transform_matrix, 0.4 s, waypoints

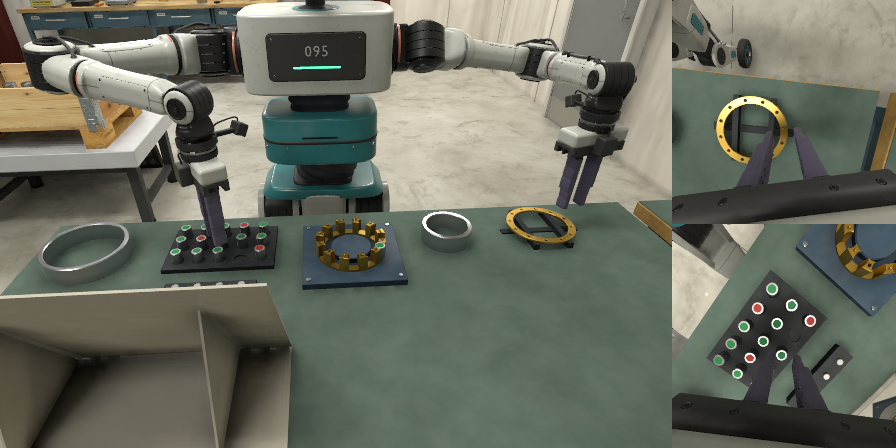R 380 -205 934, 1 0 -100, 85 53 1, 29. L 277 546 928, 0 0 -100, -28 96 0, 34. Base. Camera 1078 24 1405, -84 1 -55, 2 100 -2
right matrix: -0.532 0.847 0.005 0.380 0.847 0.532 0.002 -0.205 -0.001 0.005 -1.000 0.934; gripper: 0.029
left matrix: -0.959 -0.282 0.001 0.277 -0.282 0.959 -0.004 0.546 0.000 -0.004 -1.000 0.928; gripper: 0.034
base: 0.000 0.000 0.000

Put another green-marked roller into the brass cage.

right matrix: -0.529 0.849 0.003 0.378 0.849 0.529 -0.003 -0.210 -0.005 0.001 -1.000 0.890
